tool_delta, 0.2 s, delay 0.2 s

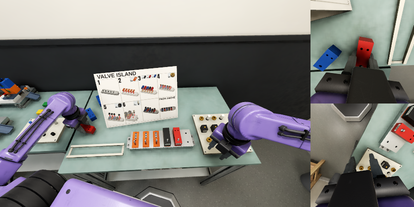R 235 457 164, 0 100 0, -66 0 75, 39. L -381 572 326, 0 100 0, -21 0 -98, 32. Base. Head 14 49. Camera 606, 0 75 66, 100 0 0

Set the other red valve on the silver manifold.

R500500500 L512507461500500480492
